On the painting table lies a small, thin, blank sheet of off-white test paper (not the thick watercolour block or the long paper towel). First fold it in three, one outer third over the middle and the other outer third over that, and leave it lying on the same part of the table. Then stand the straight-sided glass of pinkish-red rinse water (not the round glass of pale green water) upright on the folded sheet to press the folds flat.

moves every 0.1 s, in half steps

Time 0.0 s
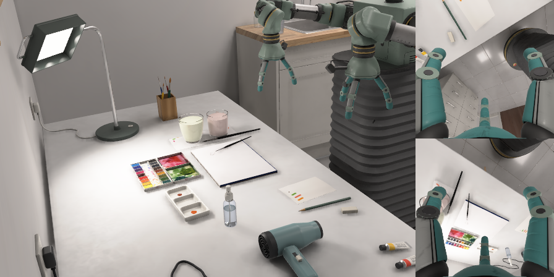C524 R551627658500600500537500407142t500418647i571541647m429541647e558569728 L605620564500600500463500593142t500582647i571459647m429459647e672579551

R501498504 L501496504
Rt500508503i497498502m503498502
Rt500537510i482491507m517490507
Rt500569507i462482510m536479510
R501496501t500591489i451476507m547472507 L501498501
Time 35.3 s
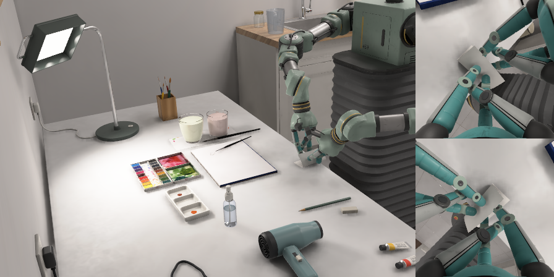C524 R576677608512597479438524575034t500534630i516513656m482509656e574602688 L580677603464569563480428567028t500466630i512490655m486494655e671625559

R471476556i498499500m502499500 L495512514490500496500
R465460567i497500500 L496516510489500494500i500498500m499497500
R461444571 L497516509489500494500m498496501
R464430571 Li500497500
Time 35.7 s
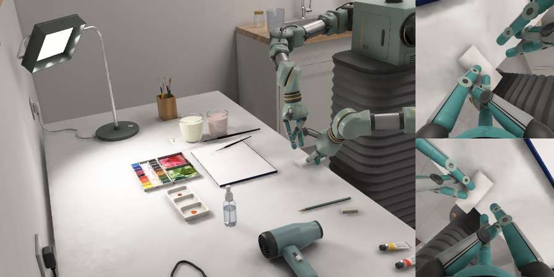C524 R570670619512597479438524575032t500534630i514513656m484508656e567598699 L579679604466573559479433571027t500466630i512491655m485495655e669625559

R467424565 L503508503m499495501
R474436550500498500500 L503508503i501495500m499494501
R481454534 Li501494500m499493501
R492476520 Lm499492501
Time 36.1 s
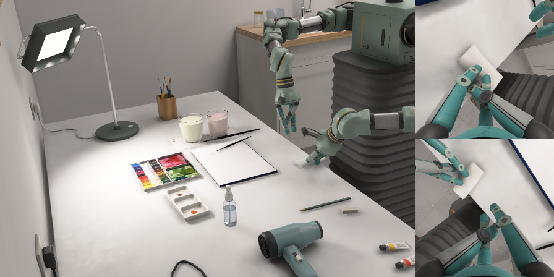C524 R565660627512597479437524574031t500534630i513513656m484508656e562590708 L579679604466574558478433572027t500466630i512491654m485496655e668625560

R497488509 Li500493501m499491501
Li500492501m499490501
hold
R500498503 Li500491501m499489501
Li501490501
Lm499488501
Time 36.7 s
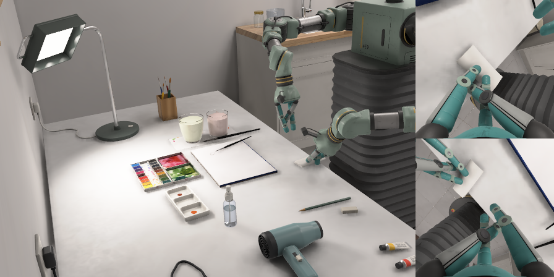C524 R565660628512597479437524574031t500534630i513513656m484508656e561589709 L579679605466574559479433571028t500466630i512490655m485494655e668625560

R500498503 Li501490501
Li501490501m499488501
R499500501 Li501490501
Li501489501m499488501
R500500503
Li502489501m499488501
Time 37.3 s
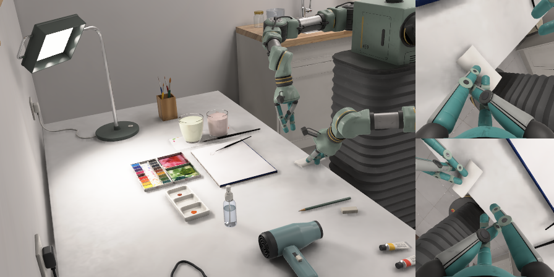C524 R565660628512597479437524574031t500534630i513513656m484508656e561589709 L579679605466573559479433571029t500466630i512489655m485493655e668625560

hold
Rt500494505i503501500m498502500 Li504488501m499488502
Rt500470519i517509501m484510501 Li504487501
Rt500438526i532515500m467520499 Li505487501m499488501
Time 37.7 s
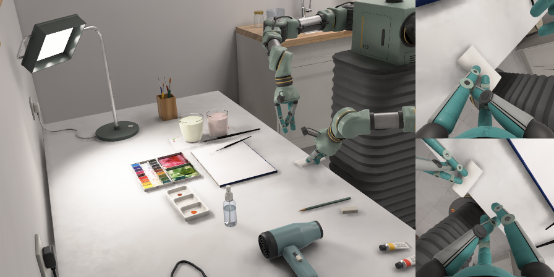C524 R565660628512597479437524574031t500518642i521516656m477512657e561589709 L579679605466573559479433571029t500466630i512489656m485493656e668625560

Rt500412518i548524494m457526495 Lm499487501
Rt500413500i544522490m461523492 Li506486501m498487501
Ri530515490m471517490 Li507486501m498488501
Li507486500m497488501
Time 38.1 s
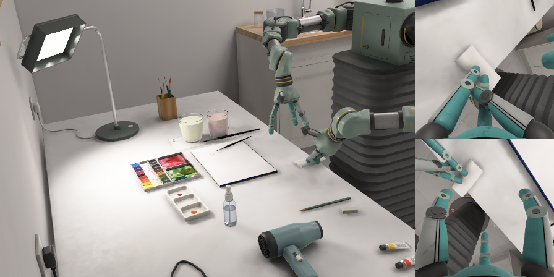C524 R565660628512597479437524574137t500424650i567539648m434538649e561589709 L579679605466573559479433571029t500466630i512488656m487492656e668625560

Rt500491496 Li507486500m496488501
Li508486500
R497494503500504500500t500507499i494496500m506496500 L503510497496500496500i507486500m496488500
R492490509501508501500t500512499i490494500m511494500 L498510493491500494500i508485499m496488500
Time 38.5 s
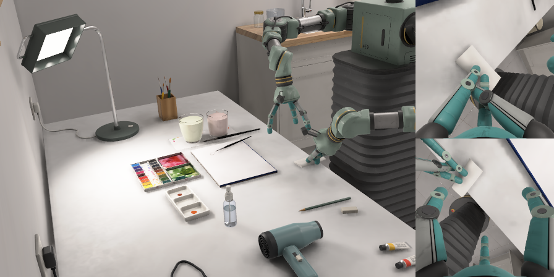C524 R564660628512597479438524575138t500423647i567538647m433539647e561589709 L579679605467574558478434572028t500466630i512488656m487492655e668625560

R480484517503518503500t500512499i490494500m510494500 L494510486484500490500
R471478527504526504500t500508499i491495499m509495499 L490508476474498486500i510484499m493487500
R462472533507534504500t500506500i492496500m508495500 L485508469467498482500i506486499m494486500
R457468539509538506500t500505500i496498500m504498500 L484508465463498478500i509484501
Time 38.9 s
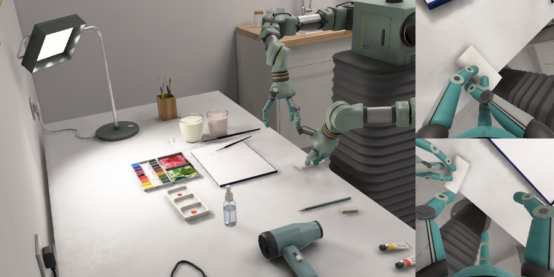C524 R560657631507598480448521583114t500434647i556532647m444532646e560586712 L578679602471582550475443578032t500466630i515486653m485491654e663621559

R454466539509542506500t500505500i497498500m503498500 L484508462462500476500i505488502m494488502
R451466542507544507500t500500501i492495501m508495501 L483508461459500476500i504489503m495489503
R451468542509544506500t500498500i498499500m502499500 L482508455464500479500i504491503m492488503
R450470543510544507500t500501500i496498500m504498500 L481508445473498485500m494490503
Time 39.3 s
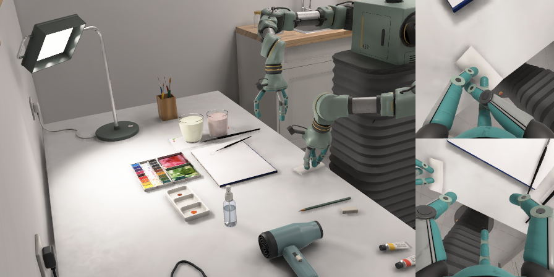C524 R550651639498599485473514595104t500436647i550529647m449529647e559580717 L574679594484594529468467589034t500466630i512483654m483489655e653614561

R450474540510544507500t500513500i487492500m513493500 L481510431481498490500i507493503m497492502
R451476539510544507500t500503500i502501500m498501500 L479510421487500493500i507495503m498493502
R448478542509542506500 L479510415491500494500i506497503m499494501
R443482547509538506500 L478510414493500496500i506498502m498494501
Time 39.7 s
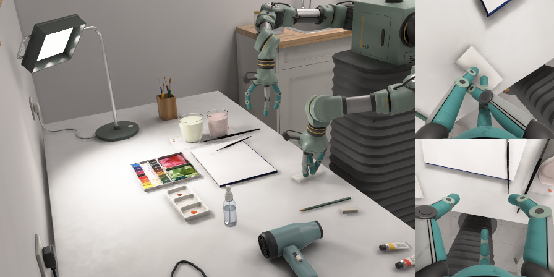C524 R541647646491599492499508600101t500441647i550529647m450529647e559576719 L570679581488597522467475591032t500466630i511484655m484490656e648611562

R430484557506528506500 L479510415494500497500i507498502m498494501
R417488568 L479510415494500497500m497494501
R405494578501506501500 L482510424i507497501m498495501
R401502582 L486510437496500499500m497495501
